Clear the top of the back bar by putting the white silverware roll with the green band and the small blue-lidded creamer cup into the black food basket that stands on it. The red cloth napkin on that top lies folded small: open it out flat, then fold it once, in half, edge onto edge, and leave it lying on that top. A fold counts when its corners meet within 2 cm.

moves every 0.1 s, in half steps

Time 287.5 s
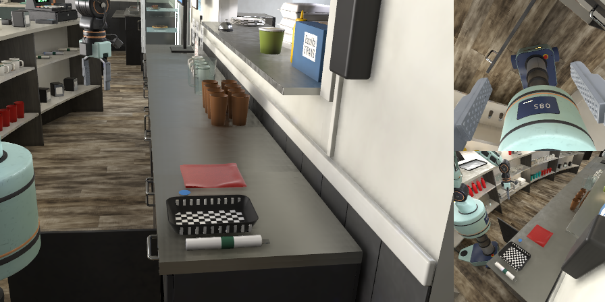C520 R405581607500600500582500442080e355469546

hold
R500504500
R500516500e500516500
R500534500e500534500
R500552500e500550500
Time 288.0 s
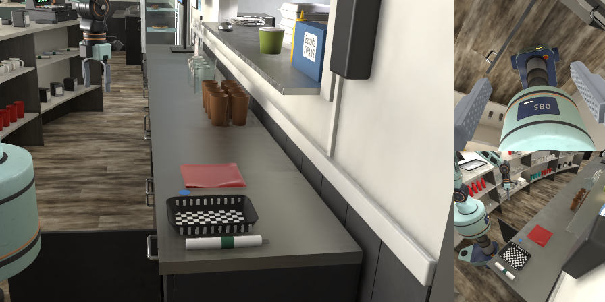C520 R405584607500600500582500442080e355471547

R500564500e503556503
R498564499e503556503
R498558499e501554503
R499552497e498552499
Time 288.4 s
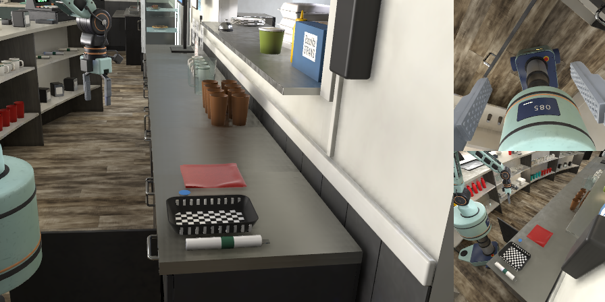C520 R405594608500600500582500442080e356480547

R501550498e498552499
R500552500e500554500
R500550500e501554498
R500542500e496552494
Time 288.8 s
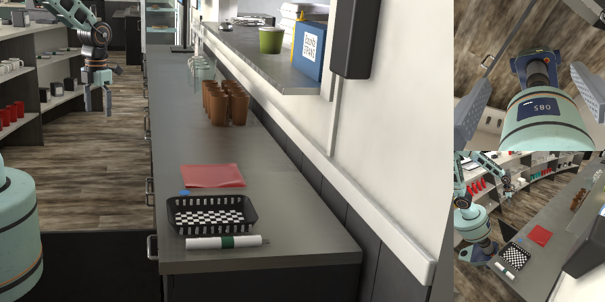C520 R405603607500600500582500442080e356489547

R500526500e496538494
hold
R500502500
hold
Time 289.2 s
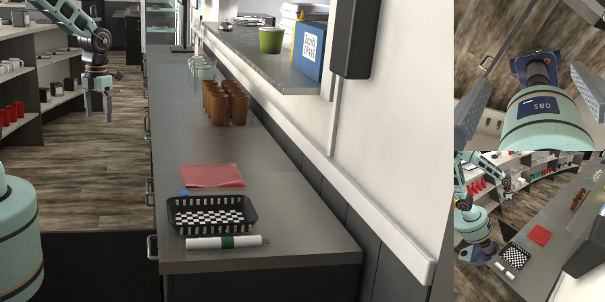C520 R405606607500600500582500442080e355494546

hold
R516504483500504500500
R533510464500508500496
R562516438500516500500
R582522416500520500492
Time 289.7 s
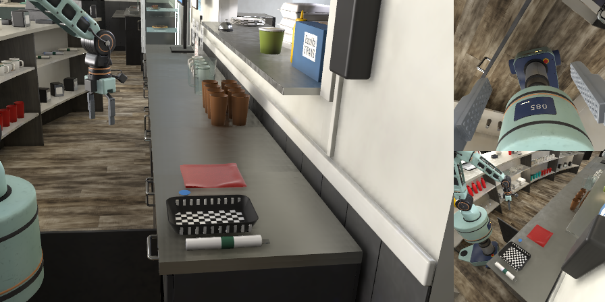C520 R410607603500600500579500439080e356494546

R600526400500524500500
R610528388500528500490
R614530384500528500500
R615530382500528500497
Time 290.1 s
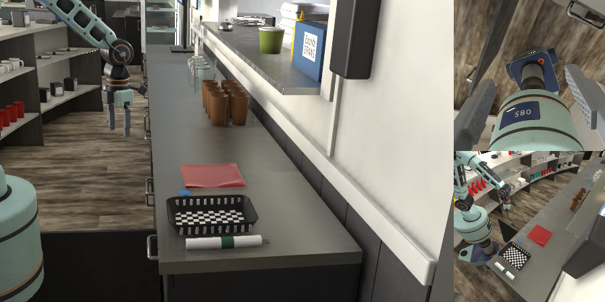C520 R427612586499600500569500428069e363495547

R614530384499528497500
R616528385499528497497
R615528382499530497500
R616528383500530500496
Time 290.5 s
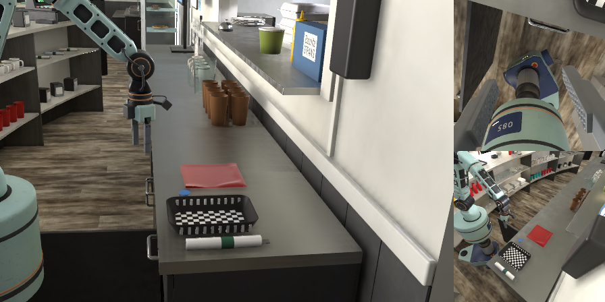C520 R447617567500600500557500418063e374498549

R616530383500530500500
R616530383500528500497
R615530382499528497500
R615530382499528497496
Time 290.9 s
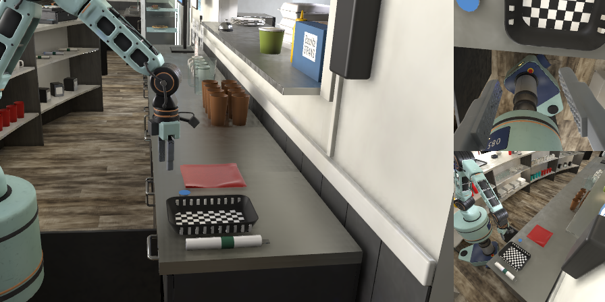C520 R464621550499600500544501410055e391505549

R614530384499528497500
R616532385501528498497
R615538386501530498500
R610546388500528500500
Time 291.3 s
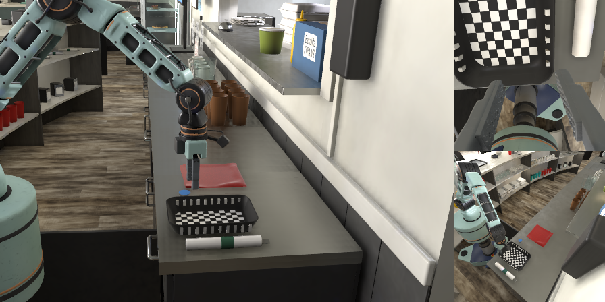C520 R486627529500600500527500404048e408516545

R598564401500520500500
R582576418
R559574439
R542560459
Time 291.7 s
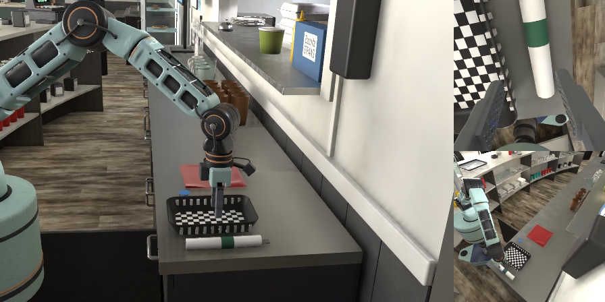C520 R501639514499600500518500402048e423530538

R522536479499500497500
R510518491
hold
hold
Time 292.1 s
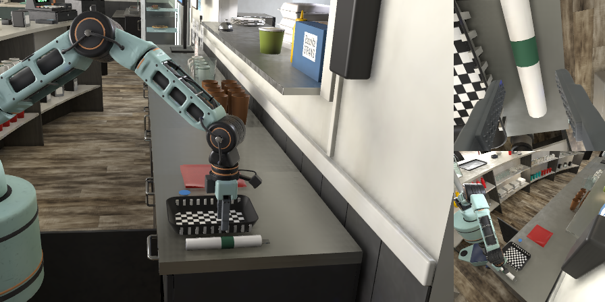C520 R504643511500600500518500402048e426534537

hold
R507518503
R515538506
R518560508500502500500
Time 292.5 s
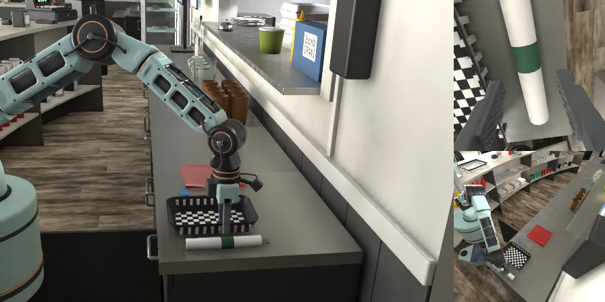C520 R505647512500600500518500402048e428536537

R519570506
R511568505
R506558502
R501538503
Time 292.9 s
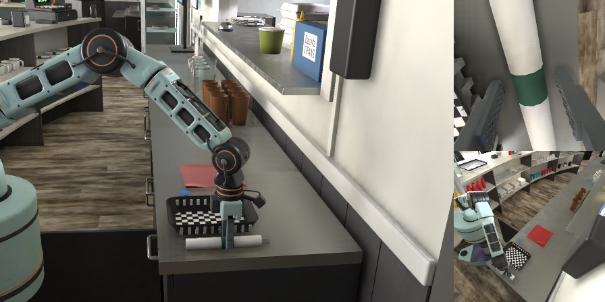C520 R507658513500600500517500401048e432544537

hold
hold
R500500500500500500469
hold
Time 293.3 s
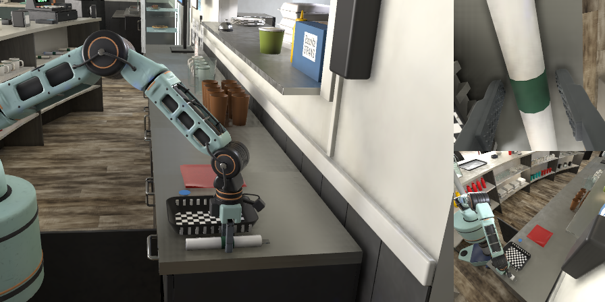C520 R507659513500600500517500401048e433545536

hold
hold
hold
hold
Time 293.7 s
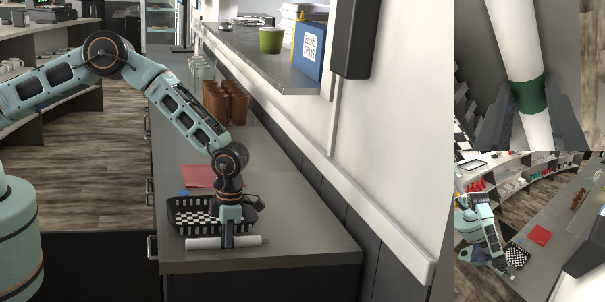C520 R507659512500600500517500401025e433545536

hold
R499498502
R499498502500500500490
hold
hold
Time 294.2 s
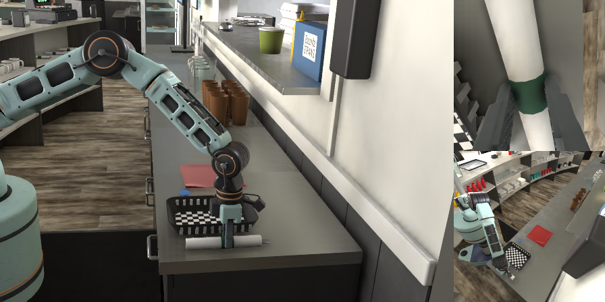C520 R507659513500600500517500401025e433545537

R499498497
hold
hold
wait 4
R499498497
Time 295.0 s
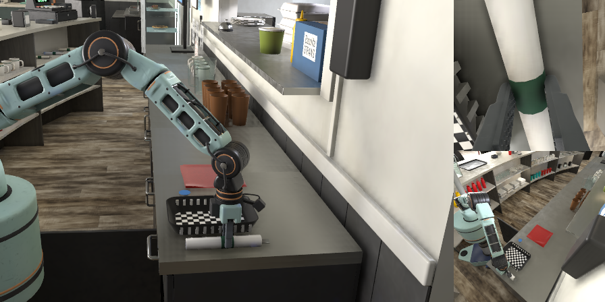C520 R507659513500600500517500401025e433545536

hold
hold
hold
hold
R500478500
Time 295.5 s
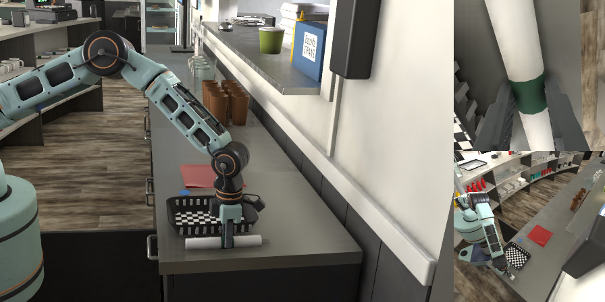C520 R507659513500600500517500401025e433545536

R499452502
R498416506
R492398518e463444521
R478414556500498500500e456440540
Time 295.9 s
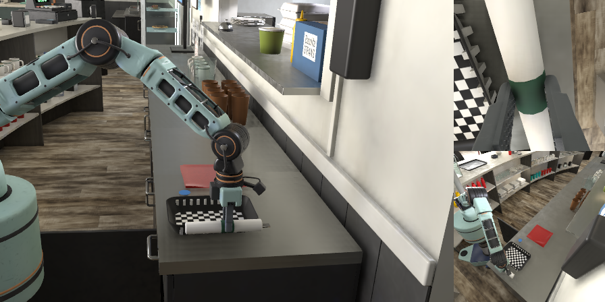C520 R506646514500600500517500401025e429539537

R464446593e456446557
R455482618500496500500e459458565
R455504618
R462512597
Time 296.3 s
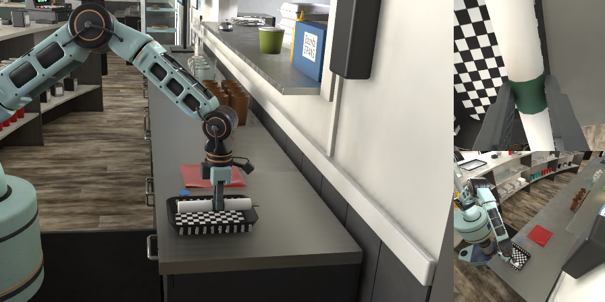C520 R499643532500600500519500402025e422531547

R471510572502498501500
R484506541
R492502518
hold
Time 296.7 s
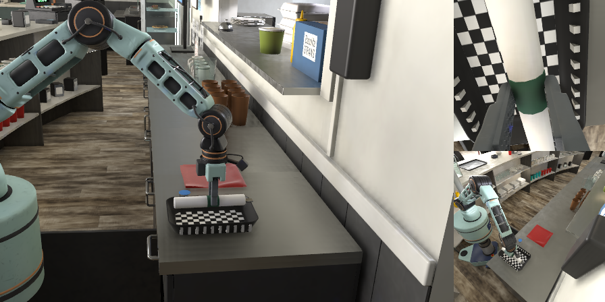C520 R496644539500600500520500402025e420529551

R498498499
hold
hold
hold
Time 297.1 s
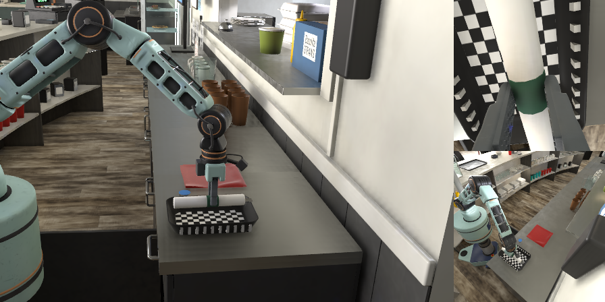C520 R496644539500600500520500402025e420529551

hold
hold
R502498501
hold
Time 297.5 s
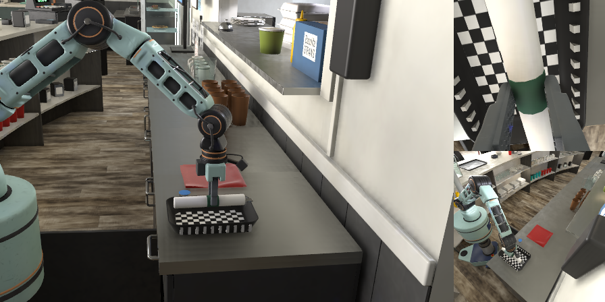C520 R497644539500600500519500402025e420530551

hold
hold
hold
R498514499
R496530498
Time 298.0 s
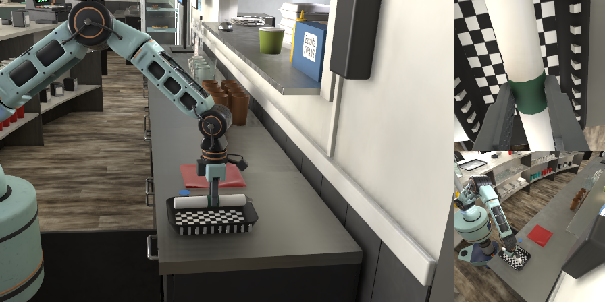C520 R497645540500600500519500402025e420530551

R497546497
R499550497498500499500
R499548497
R499542497498500499515
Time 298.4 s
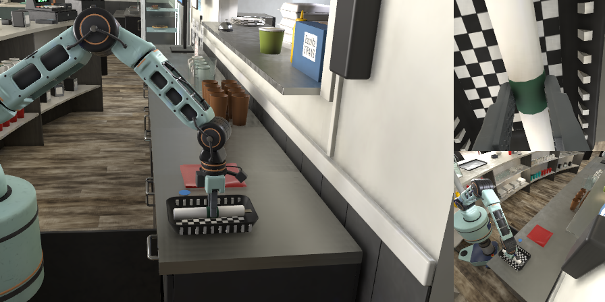C520 R496653539500600500520500402025e423534552

R499528497500500500500
hold
hold
hold
